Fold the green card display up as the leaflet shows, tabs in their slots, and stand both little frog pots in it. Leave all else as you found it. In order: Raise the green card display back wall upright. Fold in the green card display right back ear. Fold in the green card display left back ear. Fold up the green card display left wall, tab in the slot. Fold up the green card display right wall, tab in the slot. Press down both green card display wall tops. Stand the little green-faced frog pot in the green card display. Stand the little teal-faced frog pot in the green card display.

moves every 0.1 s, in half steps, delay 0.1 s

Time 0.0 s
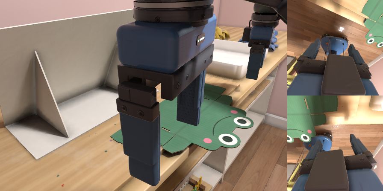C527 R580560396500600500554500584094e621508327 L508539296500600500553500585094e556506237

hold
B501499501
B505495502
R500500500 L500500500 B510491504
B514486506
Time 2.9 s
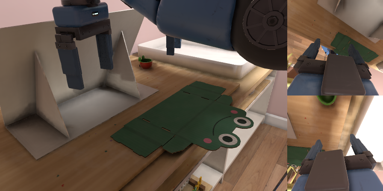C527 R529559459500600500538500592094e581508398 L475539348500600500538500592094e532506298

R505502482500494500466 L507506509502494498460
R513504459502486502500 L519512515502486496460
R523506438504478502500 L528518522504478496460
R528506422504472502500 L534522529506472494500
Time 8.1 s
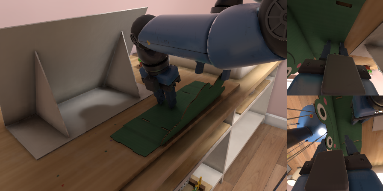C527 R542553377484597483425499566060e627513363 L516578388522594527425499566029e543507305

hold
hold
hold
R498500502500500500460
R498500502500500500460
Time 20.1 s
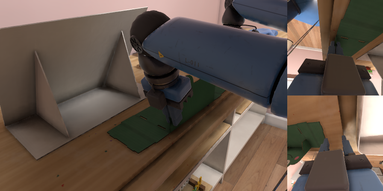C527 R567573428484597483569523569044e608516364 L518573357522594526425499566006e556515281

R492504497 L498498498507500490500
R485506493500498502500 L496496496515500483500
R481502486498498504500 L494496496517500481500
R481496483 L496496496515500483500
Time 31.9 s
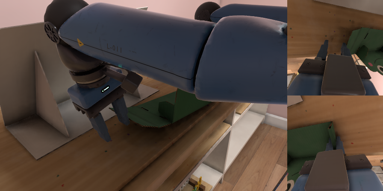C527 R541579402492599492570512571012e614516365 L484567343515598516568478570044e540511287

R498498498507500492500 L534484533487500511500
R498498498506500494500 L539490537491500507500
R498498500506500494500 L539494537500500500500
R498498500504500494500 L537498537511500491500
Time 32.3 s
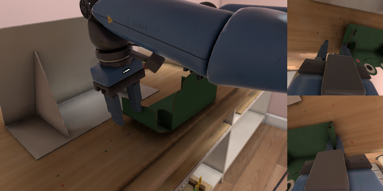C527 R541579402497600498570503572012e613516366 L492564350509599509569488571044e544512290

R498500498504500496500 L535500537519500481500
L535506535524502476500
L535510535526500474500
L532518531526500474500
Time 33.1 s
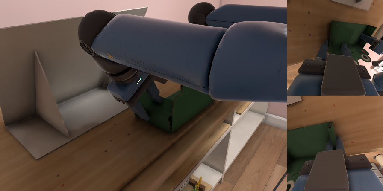C527 R540579402500600500570500572012e612516367 L504568363535586536560449562044e543512289

hold
L500500500498500500484
hold
hold
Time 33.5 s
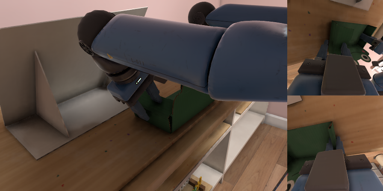C527 R540579402500600500570500572012e612516367 L504568363535586536560450562043e543512289

R500500500 L500502500
L502502502
L509502509500500502500
L515502515498500504500
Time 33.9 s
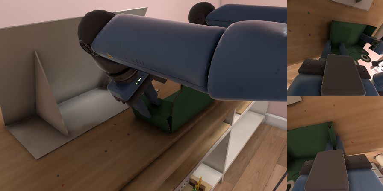C527 R540579402500600501570500572012e612516367 L504568363535586536560450562029e543512289

L511508511491500509500
L504516504485500515500
L498518498483500517500
L492516493483500517500
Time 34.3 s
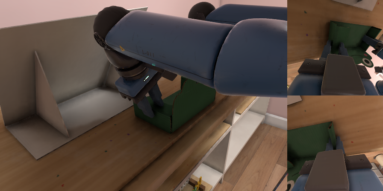C527 R540579402500600500570500572012e612516367 L506570365528592529564460565029e545512290

L491518489483500517500
R500500500500500498500 L491524489481500519500
L494532494476500522500
L498532500474500524500
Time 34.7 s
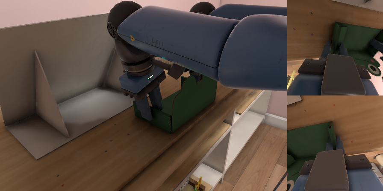C527 R540579402500600501570500572012e612516367 L505572363516597517568477569029e546512292

L500526502476500524500
L502524500478500522500
L500514496483500517500
L496504494489500511500
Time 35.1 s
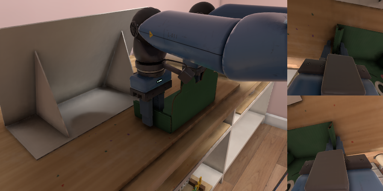C527 R540579401500600500570500572012e612516367 L505578364500600500570501571029e547511297

L496502494494500506500
hold
hold
L496502496500498502480
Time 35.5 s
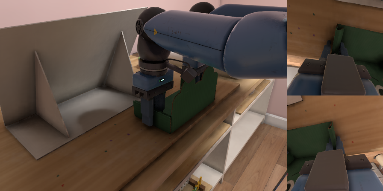C527 R540579401500600500570500572012e612516367 L505578364496600496570505571029e548510298

hold
hold
L496502494498500500500
hold
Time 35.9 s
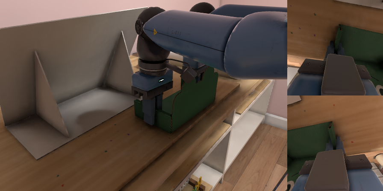C527 R540579402500600501570500572012e612516367 L504577364496600497570505572012e548511298

hold
L500504498
L500510498
L500518498
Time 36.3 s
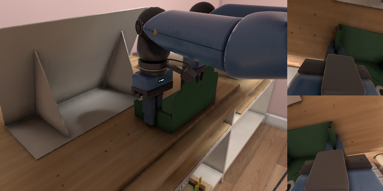C527 R540579402500600501570500572012e612516367 L504577364496600496570506572012e548511298

L500524498500500498500
L500528498502500496500
L502526498504500494500
L504522498505500492500
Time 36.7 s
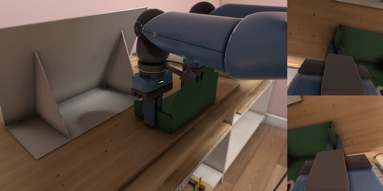C527 R540579401500600501570500571012e612516367 L504578364497600499570503571013e547510298

L504512498
L502504498
L502502498
hold
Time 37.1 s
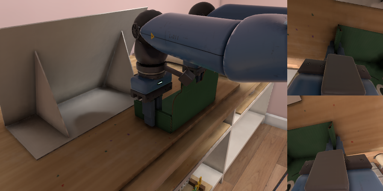C527 R540579402500600501570499572012e612516367 L505579364499600500570500571012e547511297

hold
R500500500500500500515 L502502498500500498514
hold
hold
hold
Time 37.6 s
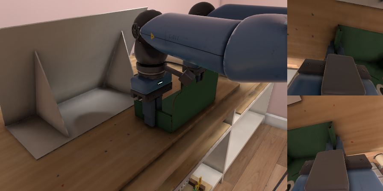C527 R540579402500600501570500572016e612516367 L505579364500600501570500572012e548511297

hold
hold
R500496500 L500494500
R500478500 L500478500
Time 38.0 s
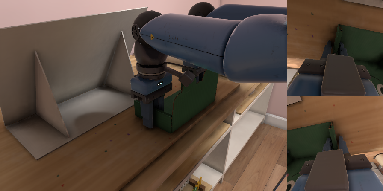C527 R540579402500600501570499572027e612516367 L505579364500600500570500571026e548511297

R500458500 L500458500
R500446498 L500444500
R502442500 L500442498
R508458507 L494458494
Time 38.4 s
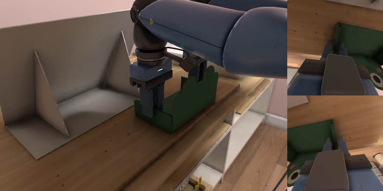C527 R540569402500600501570500572027e612516367 L505569364500600501570500571026e548511296

R511480511 L489482489
R509500511 L489500489
R507512509 L493512491
R506520504 L496520496
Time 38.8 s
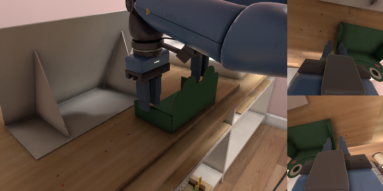C527 R542566404500600500570500572027e612516366 L503566362500600500570499572026e547511295

R502524500 L498524498
R500524500 L500522500
R502526500 L500526500
hold
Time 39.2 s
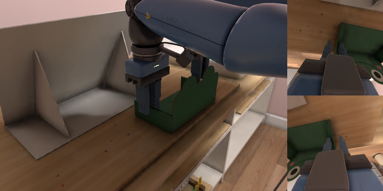C527 R542568404499600501570500572027e612516366 L503567362500600502570499571026e547511295

R502518500 L498518498
R502494500 L498494498
R502472500 L498472498
R500470500 L498470500
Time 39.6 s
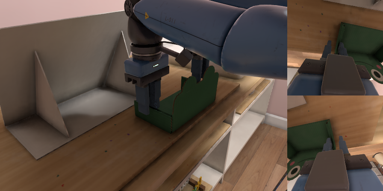C527 R543566404500600500570500572027e613516366 L502566361501600501570499571026e547511295

hold
R502496498 L502496498
hold
R498500504500500500540 L500498500
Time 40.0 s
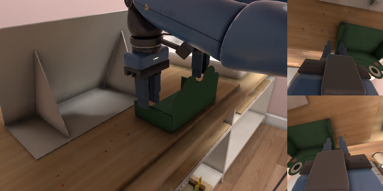C527 R543563404500600501570500572027e612516366 L503563361500600500570500571026e547511295

R488498521500494504540 L496486498504500502500
R479494542499486508540 L494470494508500505500
R471488566499478510540 L493454487511500509500
R464484581501472514533 L489444481513500509500
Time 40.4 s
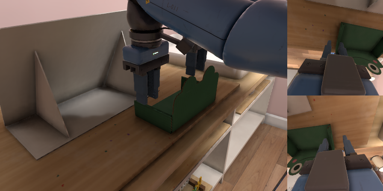C527 R539562410496600500564503577056e610516368 L502559360498600504570499571026e548512294

R459484591503470516500 L489440483513500509500
R459484595505468516500 L489446485513500509500
R456486597505468516500 L491458487511500509500
R455488595505468518500 L495470492508500505500
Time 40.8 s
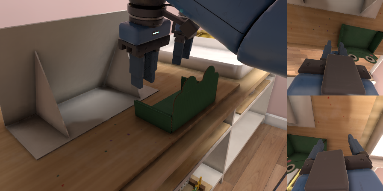C527 R530559431484599499544508590082e598516376 L499546356490598515570496571026e551514288

R453492595507468519500 L496484496504500502500
R449498592509470517500
R447504592509470517500 L500500500
R445510590511470519500
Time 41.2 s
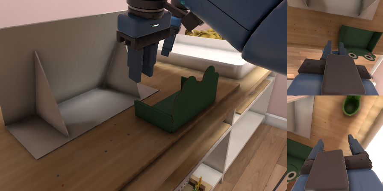C527 R519558451472596498520508598082e588512390 L499543356488598518570495571026e552514287

R446516582511472517500
R448518570511474515500
R458516555509480513500
R471514536507486509500
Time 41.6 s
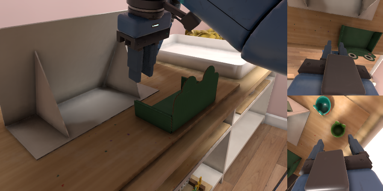C527 R508562469461592497498502600082e579505405 L499543356488598518570496571026e552514287

R485508517
R496502504502498502500
hold
hold
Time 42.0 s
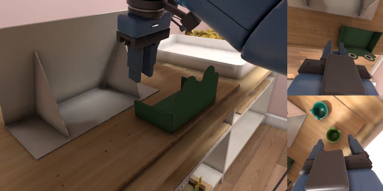C527 R505563472458591497493500600082e576502410 L499543356488598518570496571026e552514287

hold
hold
R492520495
R485538491
R481546490
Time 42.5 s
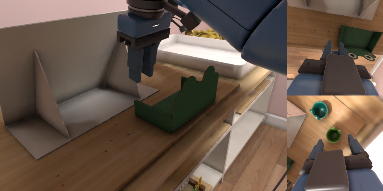C527 R504565472458591498493500600082e576502410 L499543356488598518570496571026e552514287

R483544493
R484538495
R488532497500502500500
R494516500
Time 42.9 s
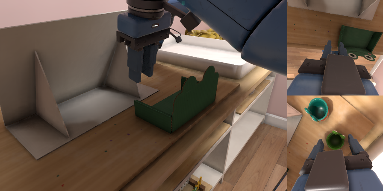C527 R500575470458591497493500600082e573500411 L499543356488598518570496571026e552514287

hold
hold
R500500498
hold
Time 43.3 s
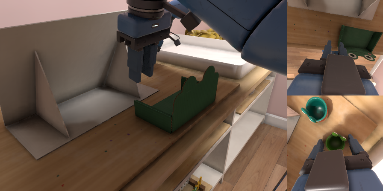C527 R499577470458591498494500600082e572499412 L499543356488598518570496571026e552514287

R500500500500500500470
hold
hold
hold
hold
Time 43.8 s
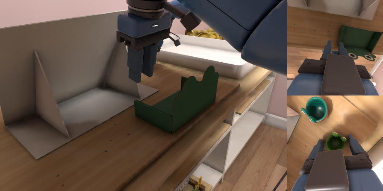C527 R499577470458591498494500600082e572499412 L499543356488598518570496571026e552514287

hold
hold
hold
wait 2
R502480498
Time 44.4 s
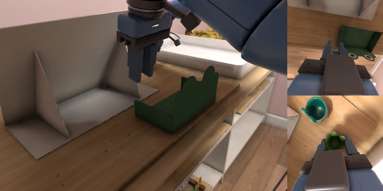C527 R499577470458591498494500600058e572499412 L499543356488598518570496571026e552514287

R505460492500498500500
R512448469500494500500
R525446442500490500500
R534452424500484500500
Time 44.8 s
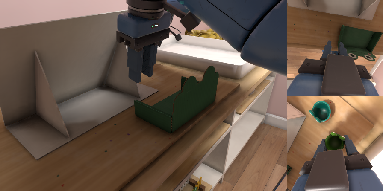C527 R501570467458591497492500600058e575502408 L499543356489598518570496571026e552514287

R541460415498480500500
R541470409498478500500
R539480407498478500500
R537486405498476500500
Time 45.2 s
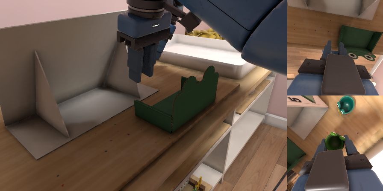C527 R509561449459591492479499598058e585511394 L499543356488598518570495571026e552514287

R536492402498476500500
R532496400498478500500
R528500398500478500500
R522504397500478500500
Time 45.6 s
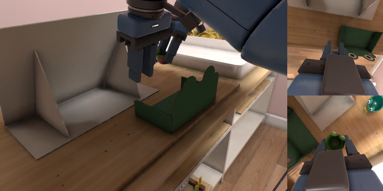C527 R517558428461591485463500593058e595515380 L499543356488598518570496571026e552514287

R516506397498478500500
R508506398498478502500
R498506398498476502500
R486508399498478500500
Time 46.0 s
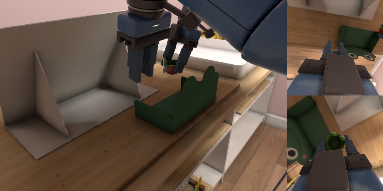C527 R521559406464591478448500585058e605516370 L499543356488598518570496571026e552514287

R477506404500478500500
R469506411500478500500
R462504423498482500500
R464502441498486500500
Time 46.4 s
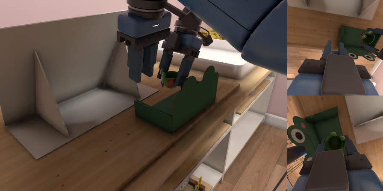C527 R516561384468591473434499575058e608516369 L499543356488598518570496571026e552514287

R473500460498490502500
R485498481
R496498494500498500500
hold
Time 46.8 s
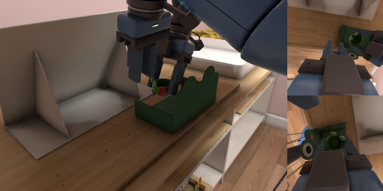C527 R511561375470591470429500570058e605516370 L499543356488598518570495571026e552514287

hold
R500516504
R502532504
R502544504
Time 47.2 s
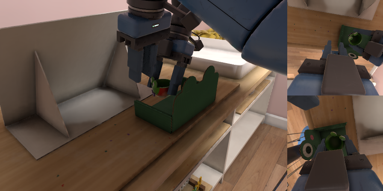C527 R511563375471591470428500570058e604516370 L499543356488598518570496571026e552514287

R502550502500500502500
R502542500
R502530500
R500522500
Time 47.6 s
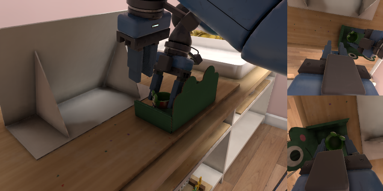C527 R511573376470590469428500570058e605516370 L499543356488598518570496571026e552514287

R500516500
R500508500
hold
hold
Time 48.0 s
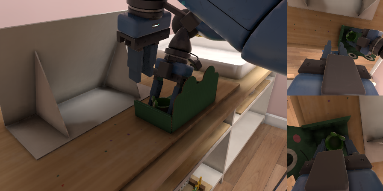C527 R511576376470590470428500570058e605516370 L499543356488598518570496571026e552514287

R500502500500500498514
R500502500500500498510
hold
hold
hold
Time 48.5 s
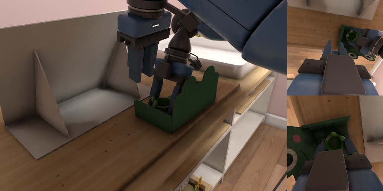C527 R511576376470591469428500570058e604516370 L499543356488598518570496571026e552514287

hold
R504488502
R508468507
R513448515500504500500
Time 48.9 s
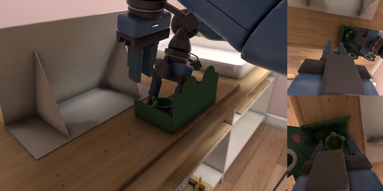C527 R511576376471591470428500570068e605516370 L499543356488598518570495571026e552514287

R520432526500508500500
R527432544502516500500
R533442567504526498500
R531458587504532498500
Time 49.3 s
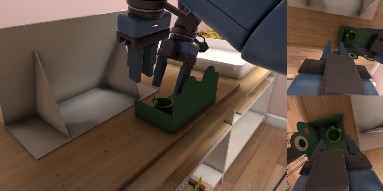C527 R515562382468591472433499574068e608516369 L499543356488598518570495571026e552514287

R522472600504536500500
R512486605502536502500
R500498606502536502500
R488506607504536502500
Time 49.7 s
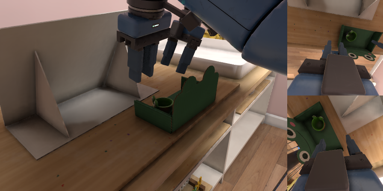C527 R521555402462591483454498589068e608516368 L499543356488598518570495571026e552514287

R480510607504536504500
R468512604502536506500
R456514601502536506500
R447516594501536508500
